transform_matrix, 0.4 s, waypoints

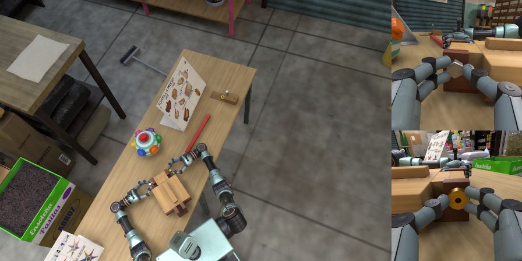R 591 -139 56, 0 100 0, 100 0 0, 18, tips 0 -18 145, 12 19 146, -12 17 146. L 590 32 58, 4 -100 3, -100 -4 0, 14, tips 0 15 144, 12 -16 146, -12 -15 146. Base. Camera -145 -68 1845, 43 -17 -88, -55 -83 -11
right matrix: -0.004 1.000 -0.001 0.591 -0.004 0.001 1.000 -0.139 1.000 0.004 0.004 0.056; gripper: 0.018; thumb: 0.000 -0.018 0.145; index: 0.012 0.019 0.146; middle: -0.012 0.017 0.146
left matrix: -0.003 -0.999 0.038 0.590 0.030 -0.038 -0.999 0.032 1.000 -0.002 0.030 0.058; gripper: 0.014; thumb: 0.000 0.015 0.144; index: 0.012 -0.016 0.146; middle: -0.012 -0.015 0.146
base: 0.000 0.000 0.000

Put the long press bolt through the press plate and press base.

right matrix: -0.006 1.000 -0.001 0.589 -0.004 0.001 1.000 -0.137 1.000 0.006 0.004 0.057; gripper: 0.004; thumb: 0.000 0.006 0.134; index: 0.012 -0.004 0.136; middle: -0.012 0.000 0.140
left matrix: -0.012 -0.999 0.035 0.590 0.034 -0.035 -0.999 0.032 0.999 -0.010 0.034 0.058; gripper: 0.000; thumb: 0.000 -0.008 0.133; index: 0.012 0.005 0.137; middle: -0.012 0.004 0.138
base: 0.000 0.001 0.001
